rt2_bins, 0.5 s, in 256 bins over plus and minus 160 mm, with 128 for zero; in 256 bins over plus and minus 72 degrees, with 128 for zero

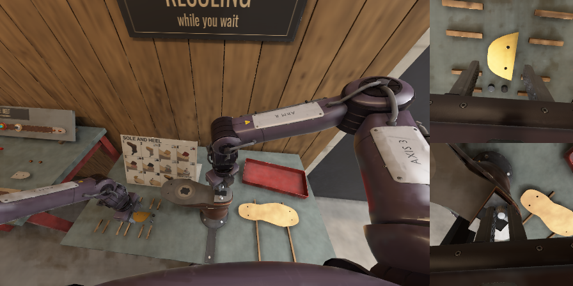R 389 -50 271, 0 -1 -100, 52 -86 0, 16. L 382 360 56, 0 0 -100, 99 -17 0, 62. Base. Camera 135 -4 801, 68 -5 -74, -7 -100 0

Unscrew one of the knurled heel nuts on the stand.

0 128 128 128 128 128 180 255 128 128 128 128 128 128 111 128 128 128
